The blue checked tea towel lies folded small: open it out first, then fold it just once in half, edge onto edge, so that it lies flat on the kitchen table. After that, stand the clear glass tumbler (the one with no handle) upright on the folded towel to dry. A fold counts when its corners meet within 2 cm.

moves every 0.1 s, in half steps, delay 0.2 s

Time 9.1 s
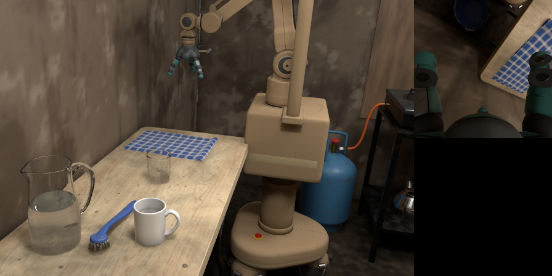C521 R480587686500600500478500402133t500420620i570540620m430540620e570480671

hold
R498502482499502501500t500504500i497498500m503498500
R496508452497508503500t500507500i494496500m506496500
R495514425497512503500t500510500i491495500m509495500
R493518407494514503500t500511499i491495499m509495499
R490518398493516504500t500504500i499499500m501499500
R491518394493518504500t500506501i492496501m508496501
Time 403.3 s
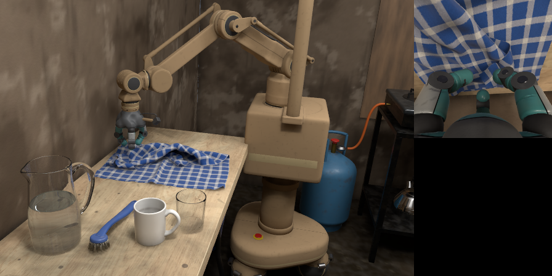C521 R437629572500600500427500432035t500472620i524514619m476514620e518530624

R500504511500480500500t500505500i496498500m504498500
R499506516500474500500
R499508516500472500500t500505500i496497500m504497500
R500506517500470500500t500505500i495497501m505497501
R502506516500470500500t500505500i494497503m506497503
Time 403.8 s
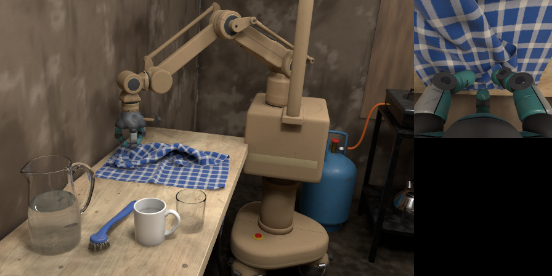C521 R437631574500600500440500420027t500477620i521512620m479512620e517529625

R502508516500470500500t500503499i494496501m506496501
R500508517500470500500t500508496i490494492m511494492
R499506518500470500500t500501500i497498500m503498500
R500506517501472499500t500502499i496498498m504498498
R500508517501472499500t500503498i494497497m506497497
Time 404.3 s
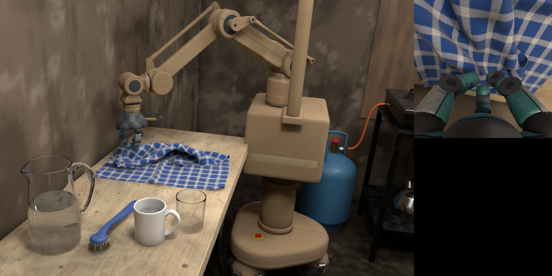C521 R437632578500600500461499408009t500484618i512507619m488507619e517529626

R500508517500470500500t500498501i502501501m498501501
R500508514500470500500i503502503m497502503
R500510508500474500500i503502503m496502503
R499524504500484500500i502501502m497501502
R496536499
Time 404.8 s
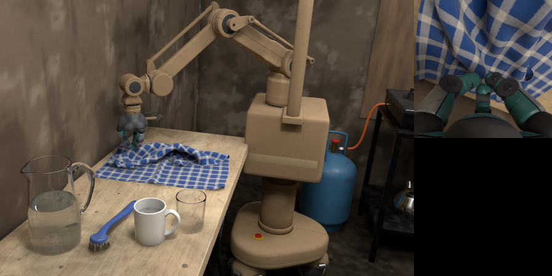C521 R437635582500600500489500401013t500482619i514508622m486508622e516529628

R493538490500498500500
R490532482
R484520473
R481506468
R480500466
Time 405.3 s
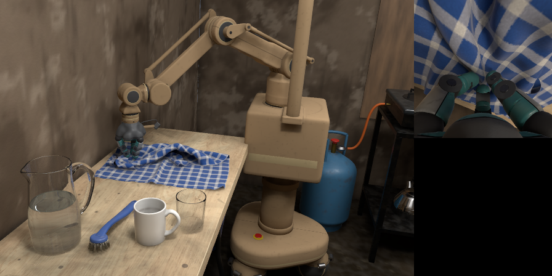C521 R434643579500600500492500400014t500482619i514508623m485508623e513537625

R480498466
R478500465
R478500465
R480500466
R480498466499500501500
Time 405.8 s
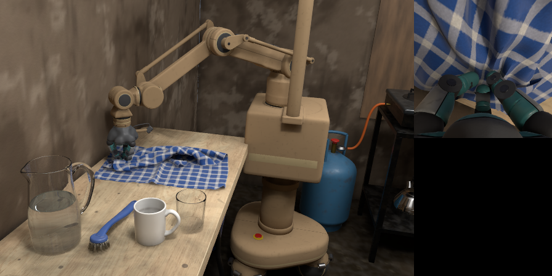C521 R428643570500600500492500400014t500482619i514508622m485508623e511547622

R481498468496500507500
R483498469493500510500
R481498471492500511500
R481498471492500511500
R481500471492500511500
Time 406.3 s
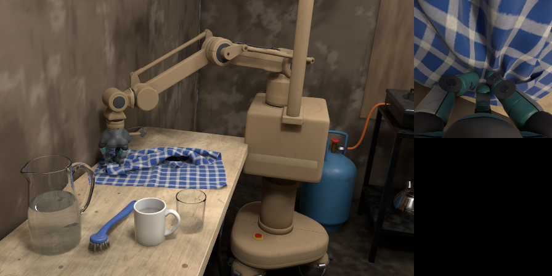C521 R424643562496600497492497400014t500482619i514508622m485508623e511553620

R481498471492500511500
R483498472492500511500
R485498475493500510500
R491498483496500507500
hold
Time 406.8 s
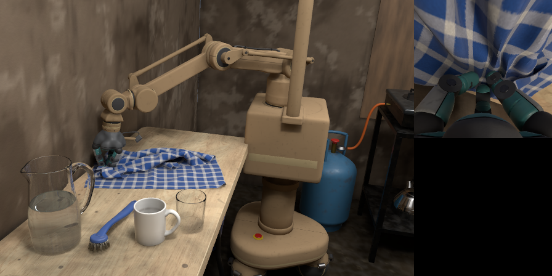C521 R419643555486599490493489401014t500482619i514508622m485508623e511557618

hold
hold
R509500514
R517500528
R520498534
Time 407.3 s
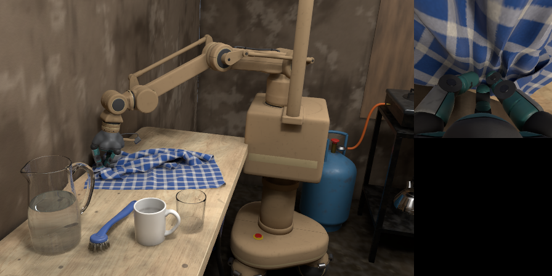C521 R419643554484598489493488401014t500482619i514508622m485508623e512556618

R522498532
R522500532
R520498534
R520498534
R520500534
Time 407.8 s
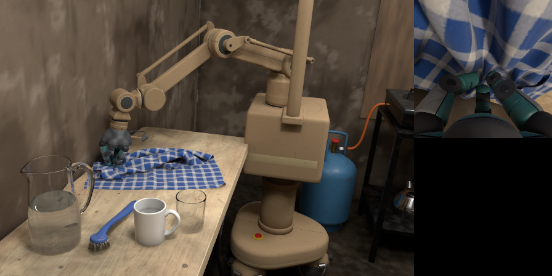C521 R424643563484598489493488401014t500482619i514508622m485509623e513544621

R522500532
R522498532
R522498532
R520500534
R519500532
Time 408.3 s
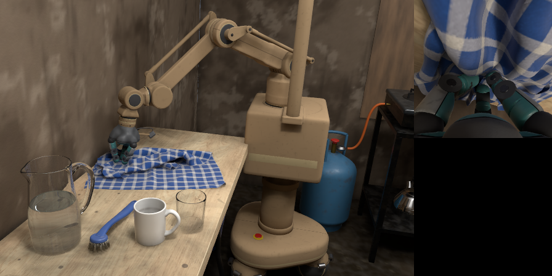C521 R429643570484598489493488401014t500482619i514508622m485509623e514537623

R519498532
R522498532
R522500532
R520500531
R517500528
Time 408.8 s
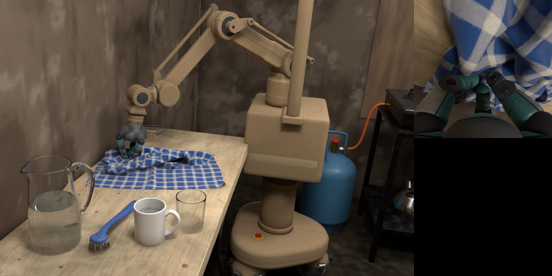C521 R435643580484598489493488401014t500482619i514508622m485509623e516529627

R510498518
R504498507i501501500
hold
hold
hold
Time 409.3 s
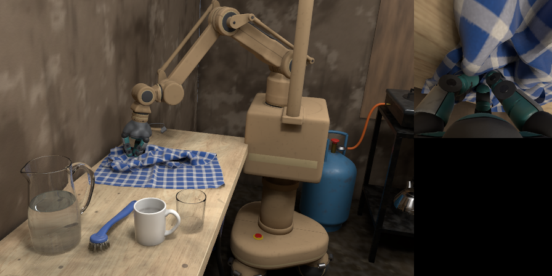C521 R437643583484598489493488401013t500482619i513507622m485509623e516527629

R501476501t500498500m499501500
R503450503t500495500i508505498m494503497
R506436503501500499500t500492500i507504497m491505497
R508438500t500489500i512507498m487508499
R515442493501500496500t500492500i513508500m490506499
R528442485i510506501
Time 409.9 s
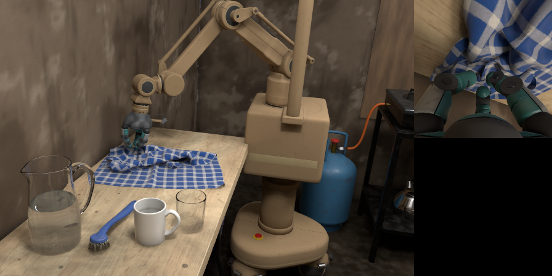C521 R438633584485598490493489401021t500476619i515509619m482510620e519521631

R549446472504500496500
R570454459506500494500
R583468449504500493500
R587484445504500493500
R588496444504500493500
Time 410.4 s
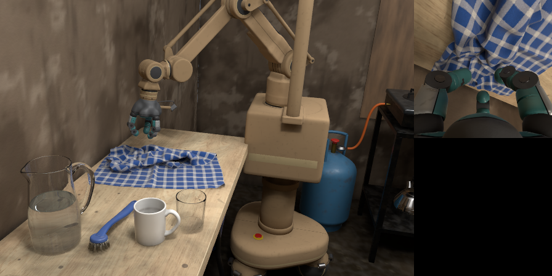C521 R452619575490599493492492401040t500470619i526515620m474515619e530510629

R587502442504500493500
R585506444504500493500
R587506442504500493500
R588506444504500493500
R583504446504500493500
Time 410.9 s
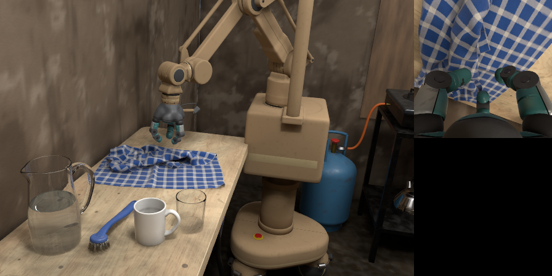C521 R472620562495600497492496400040t500470619i527515620m474515619e537507624

R567504457504500493500
R549502467
R527500481500498497500
hold
hold
